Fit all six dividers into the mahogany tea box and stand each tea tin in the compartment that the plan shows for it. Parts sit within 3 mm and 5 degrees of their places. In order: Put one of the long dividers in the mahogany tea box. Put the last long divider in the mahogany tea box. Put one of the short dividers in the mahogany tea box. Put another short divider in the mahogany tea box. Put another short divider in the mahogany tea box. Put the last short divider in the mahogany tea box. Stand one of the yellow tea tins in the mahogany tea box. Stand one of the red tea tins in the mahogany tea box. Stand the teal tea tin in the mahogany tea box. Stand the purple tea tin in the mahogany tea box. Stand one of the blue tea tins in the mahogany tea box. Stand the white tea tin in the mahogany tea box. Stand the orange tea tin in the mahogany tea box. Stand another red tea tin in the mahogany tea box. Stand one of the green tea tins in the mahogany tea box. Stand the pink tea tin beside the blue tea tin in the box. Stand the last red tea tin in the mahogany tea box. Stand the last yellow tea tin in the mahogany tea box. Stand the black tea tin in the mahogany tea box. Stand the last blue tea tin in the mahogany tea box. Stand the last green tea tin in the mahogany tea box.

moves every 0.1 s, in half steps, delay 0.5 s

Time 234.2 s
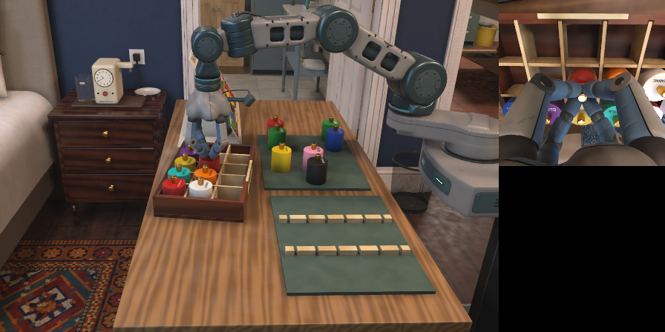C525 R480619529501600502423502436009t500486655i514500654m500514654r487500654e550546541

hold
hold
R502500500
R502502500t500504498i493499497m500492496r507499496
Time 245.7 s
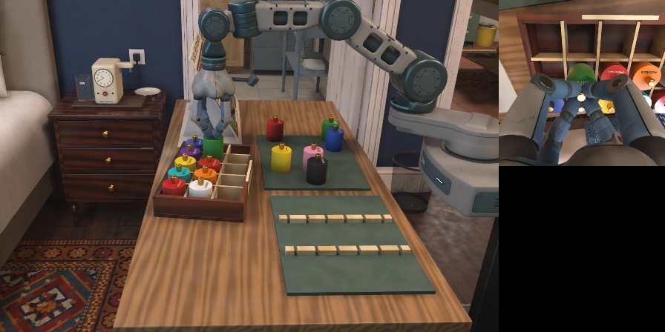C525 R481612544499600499423499436008t500486656i513500656m500513656r486500655e553541552

R502510500
R500510500
R500510500
R500510500e498512502
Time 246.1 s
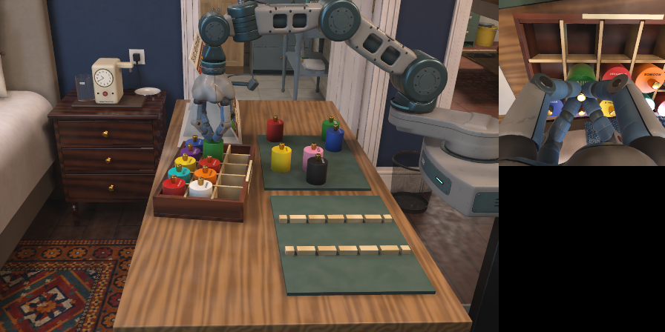C525 R481614544499600499423499436008t500486656i513500656m500513656r486500655e553542552

R500510500
R500510500
R500510500
R502510500
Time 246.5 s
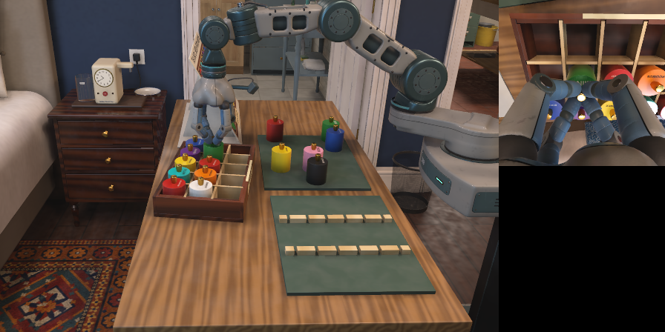C525 R481616544499600499423499436008t500486656i513500656m500513656r486500655e553542553

R500510502
R500512500
R500512500
hold
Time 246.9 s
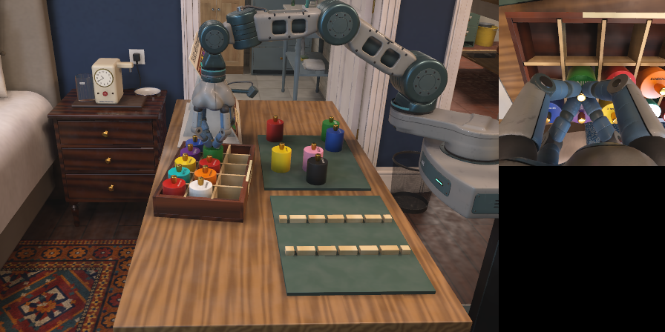C525 R481618544499600499423499436008t500486656i513500656m500513656r486500655e553544553

R500502500
hold
hold
Rt500505498i491500495m499491496r509500496
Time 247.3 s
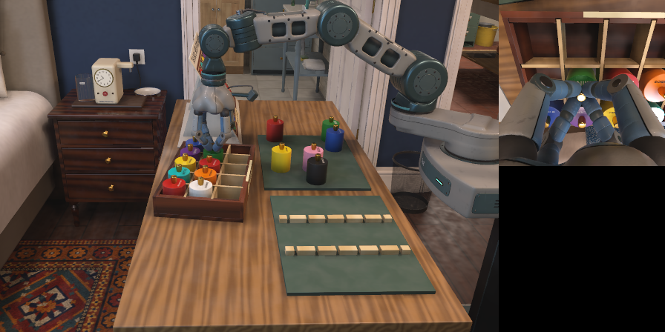C525 R481621544499600499423499436008t500486656i513500656m500513656r486500655e553545553

Rt500501499i498500499m500498499r502500499
Rt500498500i502500500m500502500r498500500
Rt500496500i504500500m500504500r496500500
Rt500493500i508500500m500508500r493500500
Rt500490501i511500501m500511501r489500501
Rt500493501r492500501
Rt500496501r495500501
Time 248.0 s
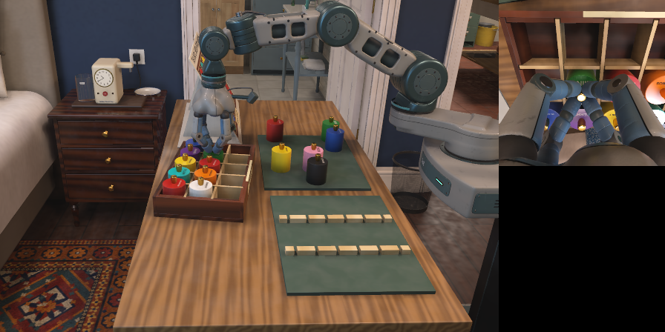C525 R481621544499600499423499436011t500485656i514500656m500514656r485500656e553545553

Rt500498501i503500501r498500501
R500498500
hold
R500496500
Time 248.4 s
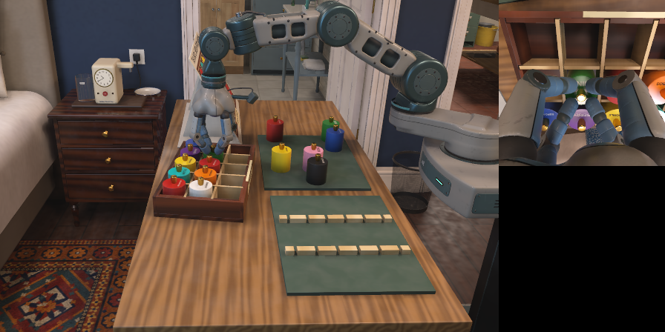C525 R481622544499600499423499436029t500475656i524500656m500524657r476500656e553545553

R500492500
R500484500
R502478500
R508472500
R520468502
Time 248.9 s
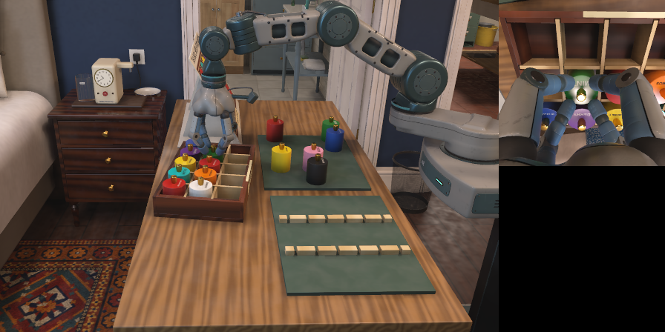C525 R481621544499600499423499436033t500474657i527500657m500526657r474500657e553545553

R544470507502498498500
R568476510
R584484512500496500500
R594490512500494498500
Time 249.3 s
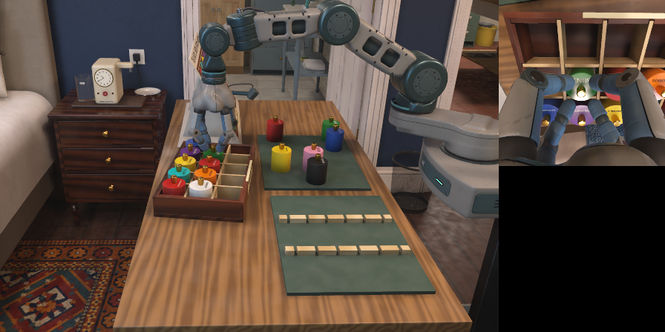C525 R482618544499600499423499436034t500474657i527500657m500526657r474500657e554543553

R598496512500494498500
R596498512500494498500
R598498512500494498500e579466530
R596498512
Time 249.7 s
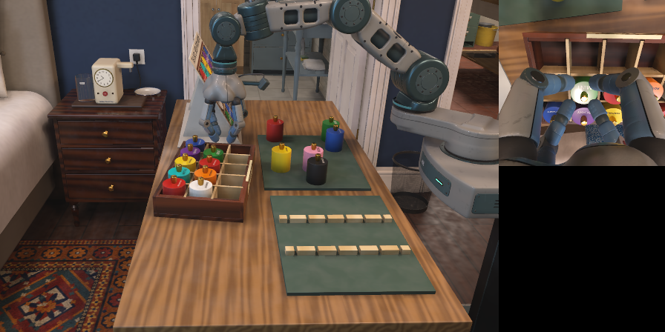C525 R492612546499600500424499435034t500474657i527500657m500526657r474500657e566532557

R596500512498496498500
R592502510498494496500
R588502510500494496500
R582506512500496498500
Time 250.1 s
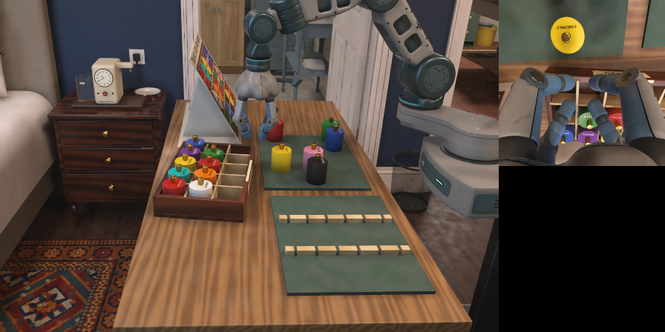C525 R513611548499600500427499432034t500474657i527500657m500526657r474500657e583523562

R564514508500496498500
R544518505
R528518503
R518514502
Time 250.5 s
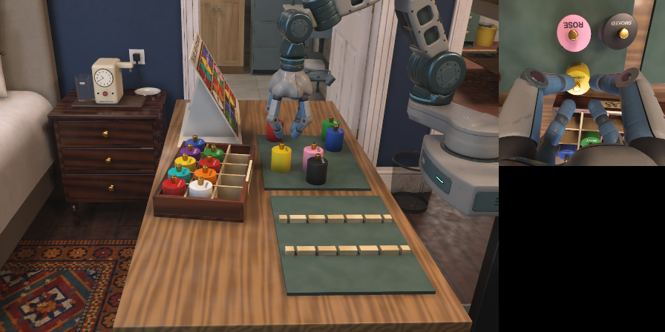C525 R533611550499600500430500429034t500474657i527500657m500526657r474500657e600516567

hold
R502502500
hold
hold
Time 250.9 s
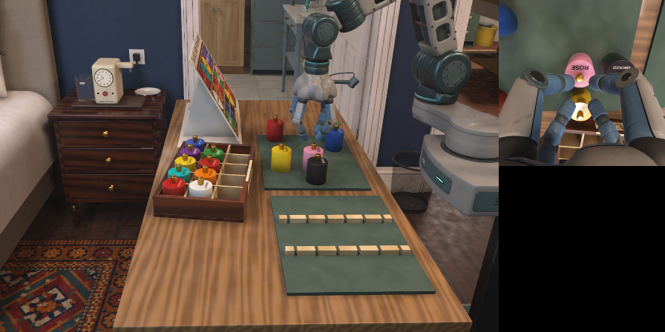C525 R546614552500600500431500427034t500474657i527500657m500526657r474500657e607514569

R498506502
R496514502
R498520502
R500524502
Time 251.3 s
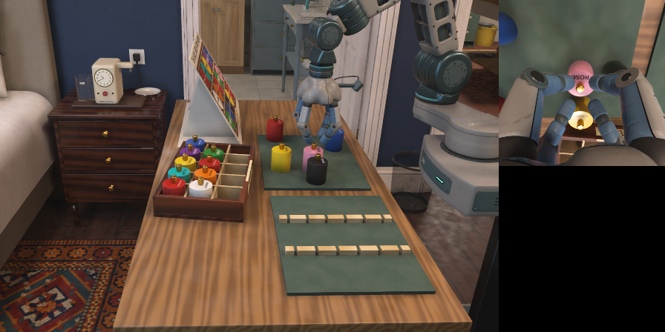C525 R548616552500600500431500427034t500474657i527500657m500526657r474500657e607514569

R500522502
R500516502
R500508500
hold
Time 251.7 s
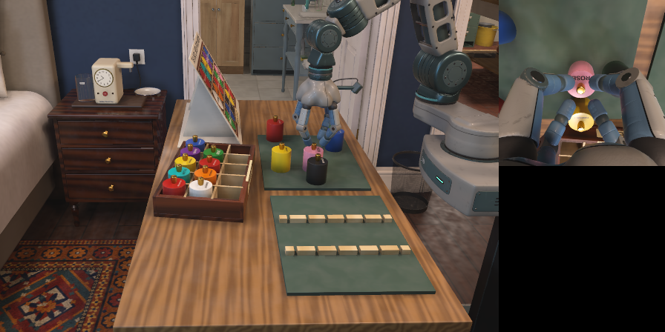C525 R547618552501600500431500427034t500474657i527500657m500526657r474500657e606515568

hold
R500500500t500505500i495500500m500496500r505500500
hold
Rt500505500i495500500r505500500
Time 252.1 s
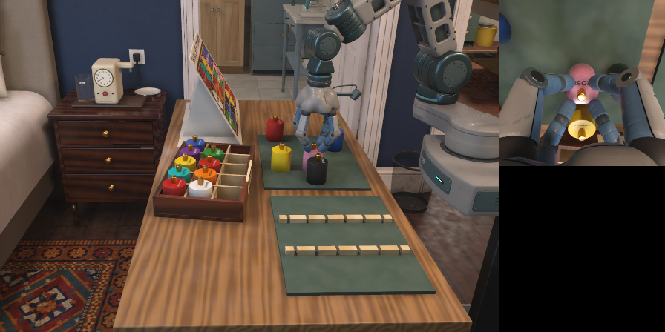C525 R547622553501600500431500427034t500474657i527500657m500526657r474500657e604516568

Rt500501500i499500500m500499500r501500500
R500502500500498500500t500504498i494500497m500495498r507500497
Ri494500497m500494497
Rr507500497
Rt500503499i495500498m500495498r505500498
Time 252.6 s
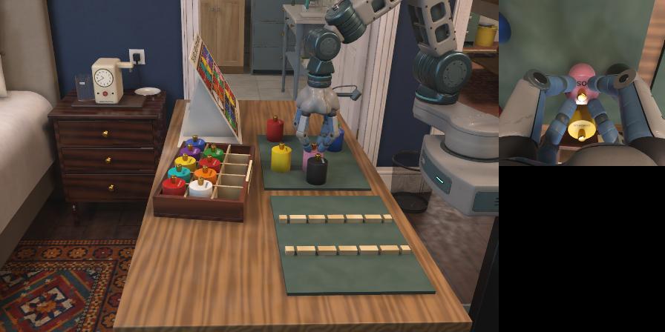C525 R547622553500600500431500427026t500478658i523500657m500523657r477500658e604516568

Rr504500498
Rr502500499
Rt500502499i497500499m500498499r503500499
Rt500502499i496500498m500496498r504500498
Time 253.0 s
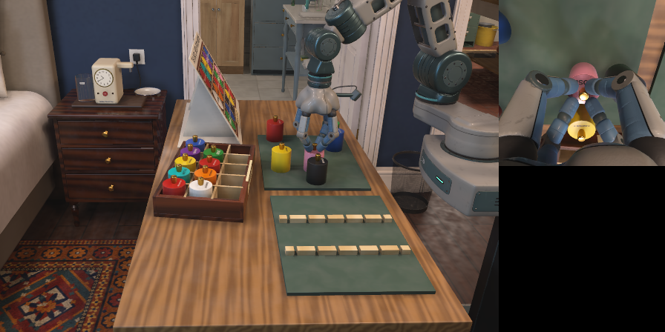C525 R547622553500600500432500427017t500481656i517500655m500517655r483500655e604516568

Rt500503498i494500497m500495497r506500497
Rm500495498
hold
Rt500502500r505500498
hold
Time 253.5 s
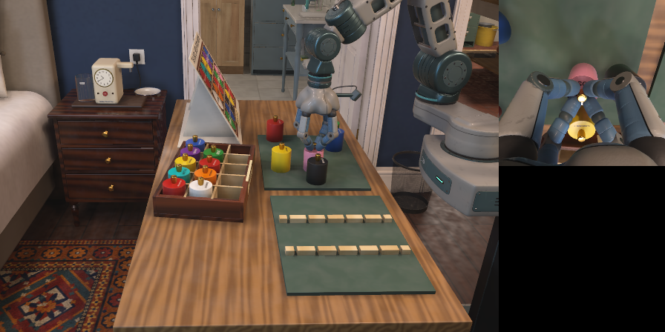C525 R547622553500600500432500427013t500484655i515500654m500515654r485500654e604516568

hold
hold
R500490498m500495498
R500480498t500502499i494500497r506500497
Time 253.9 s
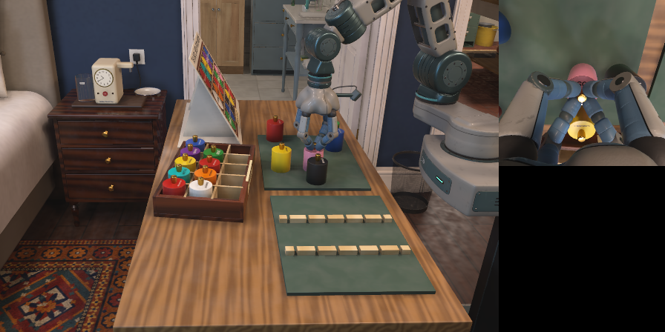C525 R547622553500600500432500427011t500485654i515500654m500514654r486500654e604516568

R500464500
R500448500i493500497m500494497
R498438500t500504498i491500496m500493496r508500496
R496434500t500505497i490500495m500491495r510500495
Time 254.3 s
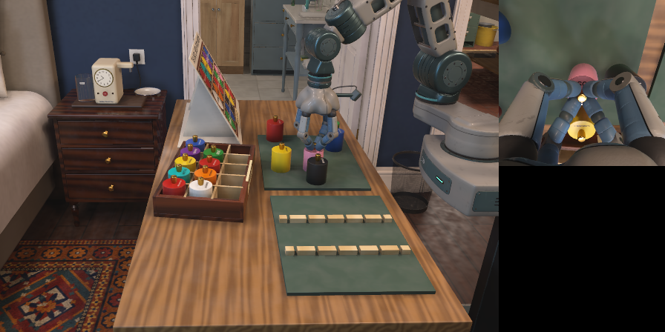C525 R547622553500600500432500427010t500485655i515500654m500514654r486500654e604515568

R484440500m500490495
R470450503500502500500
R450468503502504500500i490500495
R432482506502504500500m500491495
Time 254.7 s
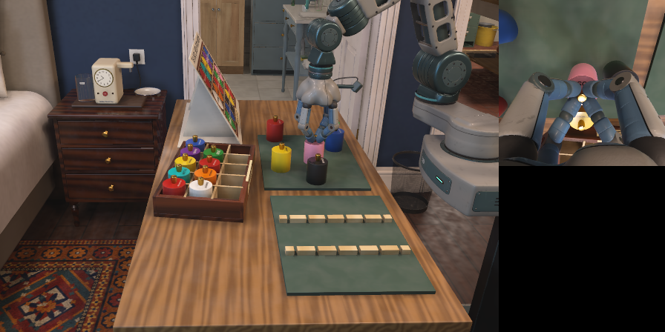C525 R547613553500600500432500427010t500485655i514500654m500514654r486500654e609513569

R416492506502506500500e432526486
R410498508502506502500
R410500508504506502500
R410500508504506502500
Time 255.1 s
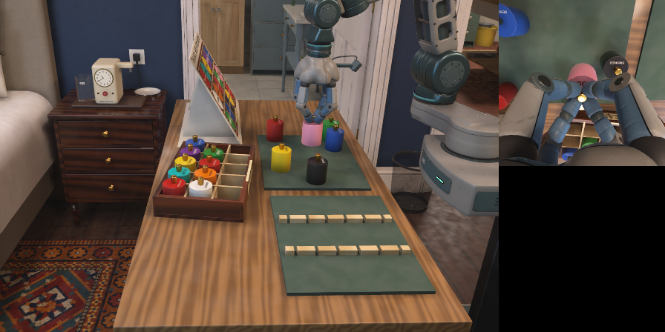C525 R543601553500600500431500428009t500486654i514500654m500514654r486500654e608513569

R410502508502506502500
R412502508502506504500
R414510508502506504500
R418520506504506504500
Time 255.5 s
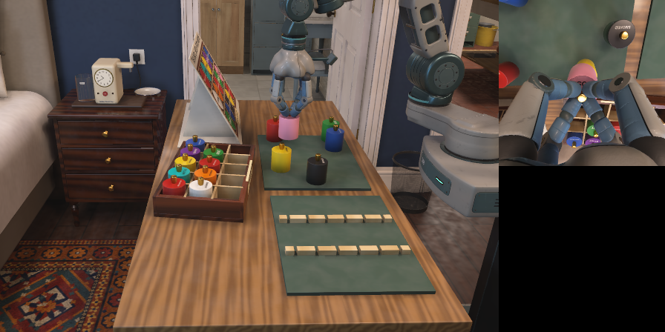C525 R525600555500600501428501430009t500486654i514500654m500514654r486500654e592519566

R426532506
R434538506502504502500r510500494
R442530505
R450520505t500504498
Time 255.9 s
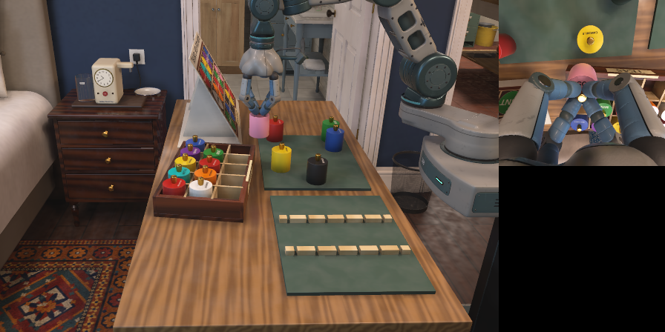C525 R506600557500600503425502434009t500486654i514500654m500514654r486500654e575526562

R462510503
R474504503r510500495
R486502500
hold
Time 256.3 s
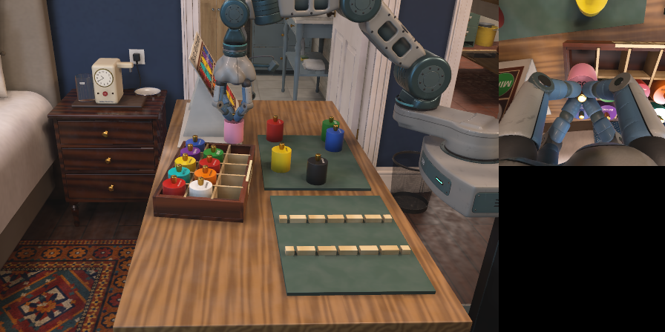C525 R491607558500600504423502436009t500486654i514500654m500514654r486500654e561535558

hold
hold
hold
R500500500500500502500
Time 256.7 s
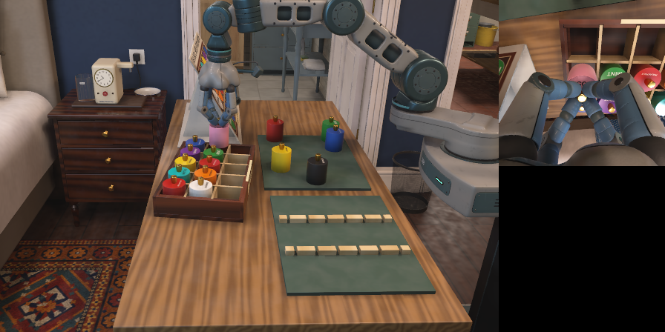C525 R483609559499600504423502436009t500486654i514500654m500514654r486500654e556539556

R500502502498500502500
R500504504e502510518
R500508504498500500500
R500512502498500500500
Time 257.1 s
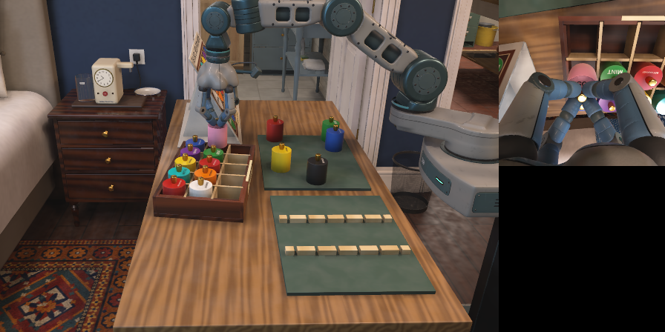C525 R483609559499600504423502436009t500486654i514500654m500514654r486500654e556539556

R500512500
R500510500m500490494
R502510500
R500510500
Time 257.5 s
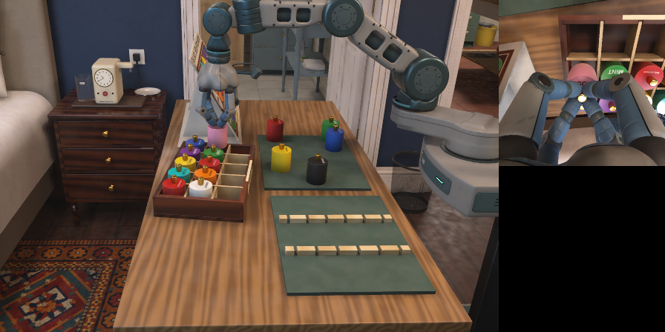C525 R483610559498600503423501436009t500486654i514500654m500514654r486500654e556540558

R500510500i489500494
R500510500
R500510500
R500510500
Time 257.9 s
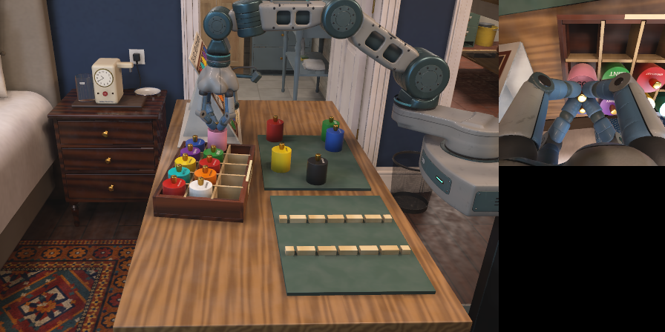C525 R483613559498600503423500436009t500486654i514500654m500513654r486500654e556541559

R500510500
R500510500
R500510502
R500510502
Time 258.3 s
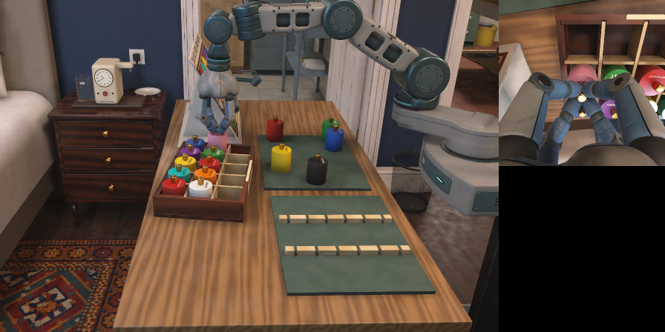C525 R483615559498600503423500436009t500486654i514500654m500513654r486500654e556542559

R500510500r510500494
R500512500
R500512500
R502510500
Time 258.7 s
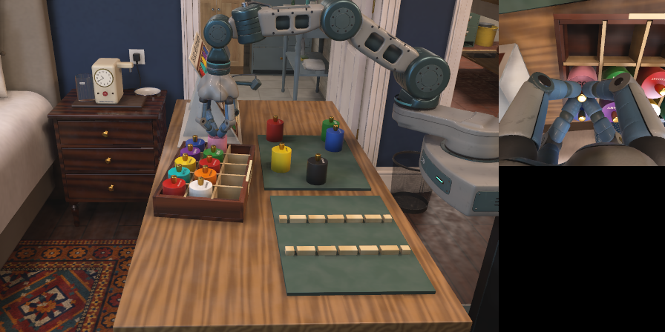C525 R483617559498600503423500436009t500486654i514500654m500513654r486500654e556543560

R500508500
R500508500
R500506500
R500502500
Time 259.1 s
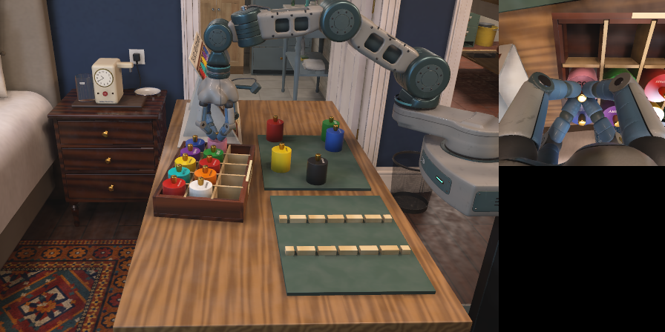C525 R483620559498600503423500436009t500486654i514500654m500513654r486500654e556543560

hold
hold
Rt500502499i494500497m500494497r506500497
Rt500501500i499500500m500499500r501500500
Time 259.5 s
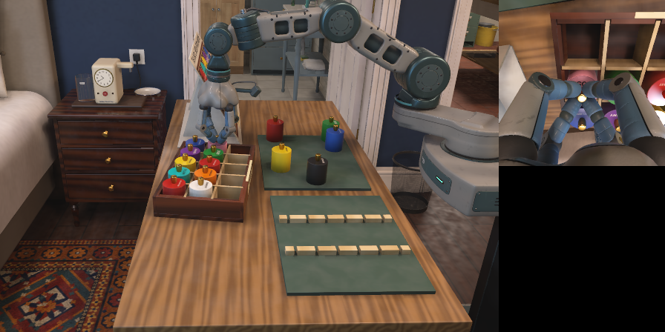C525 R483622559498600503423500436009t500486654i514500654m500513654r486500654e556544560

R500500500t500498500i502500500m500502500r498500500
Rt500496500i504500500m500504500r496500500
Rt500496500i504500500m500504500r496500500
Rm500503500r497500500
Ri502500500
Rt500496501i505500501m500504501r496500501
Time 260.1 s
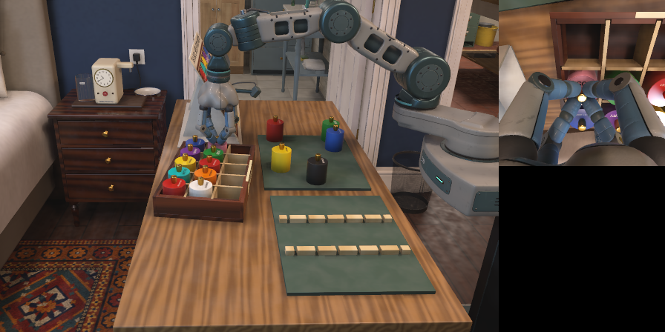C525 R483622559498600503423500436011t500485655i515500655m500515654r485500655e555544560

Rt500495502i506500502m500506502r494500502
R500498500t500494502i506500502m500507502r494500502
R500496500t500496502i504500502m500505502r495500502
R500496500i503500501
R500492500m500502501r498500501
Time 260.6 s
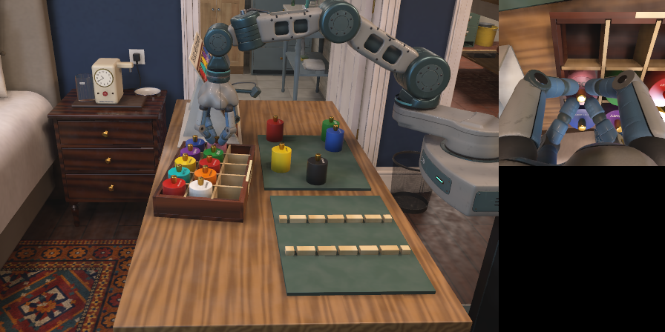C525 R483622559498600503423500436020t500480655i520500655m500519654r481500655e555544560

R500484500t500499500
R502476500m500501501
R506470506
R516466518
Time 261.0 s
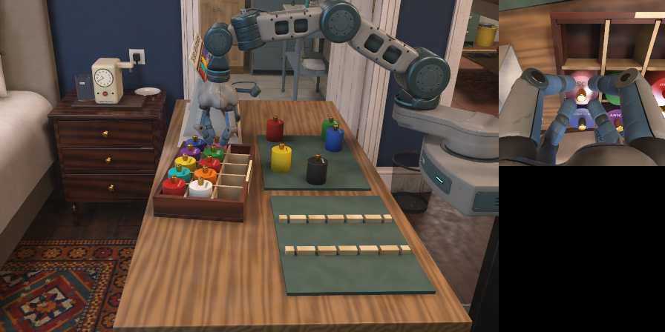C525 R483621559498600503423500436032t500474657i525500657m500525656r475500657e555544560

R535468539500498500500r499500500
R553478557498494498500
R564488570498494498500
R568494574498494498500
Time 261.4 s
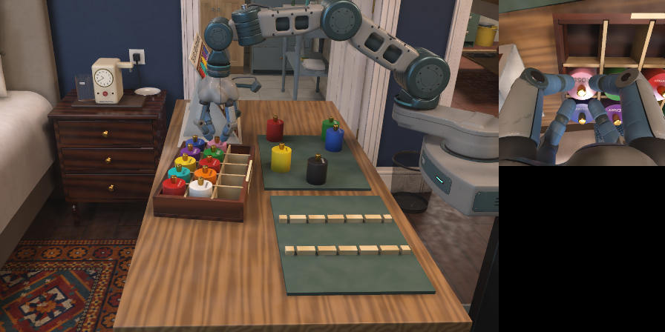C525 R484616560498600503423500436034t500473657i526500657m500526657r474500657e556542560

R568496574498494498500
R568498576498494498500
R570498576498492498500e557484547
R570498576498492498500
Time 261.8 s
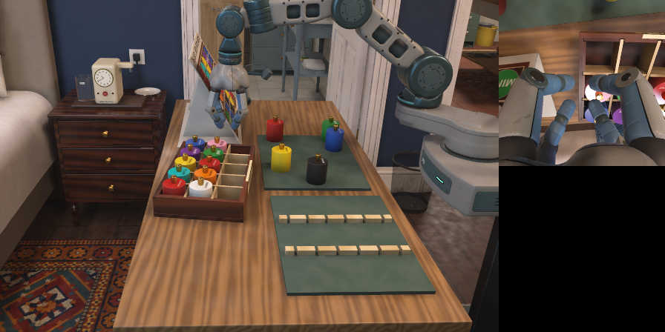C525 R494612571498600502425500434034t500473657i526500657m500527658r473500657e566534568

R570500574498494498500
R560504567500496498500
R547514551500496498500
R533520535
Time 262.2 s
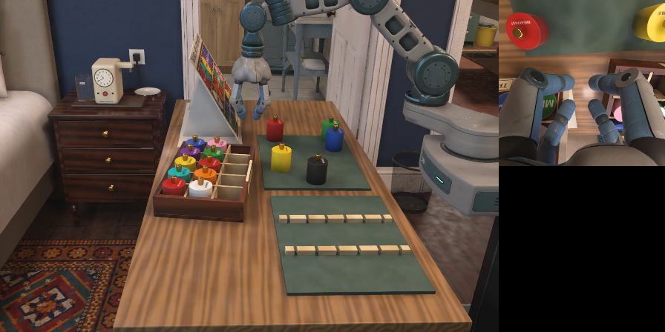C525 R510611589499600501429500430034t500473657i526500657m500527658r473500657e579529578

R521522524
R512516514500500498500
R506508506
hold
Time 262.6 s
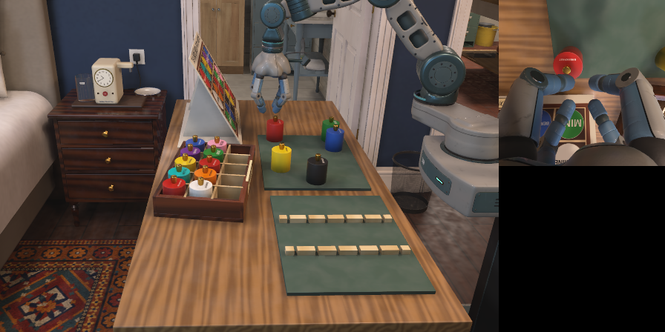C525 R522613602499600500431500427034t500473657i526500657m500526658r473500657e589526585

hold
R500506500
R500514500
R500522500
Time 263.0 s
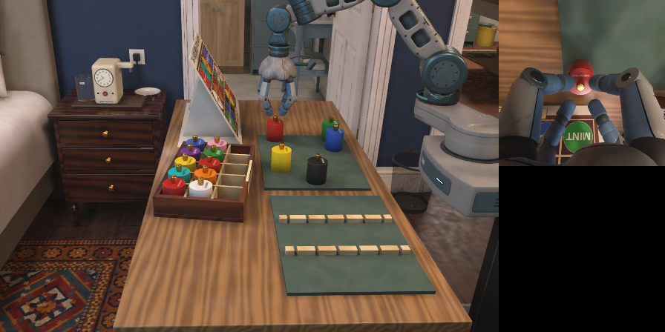C525 R524616604500600500432500427034t500473657i526500657m500526658r473500657e590526587

R500524500
R500522500
R500516500
R500508500
hold
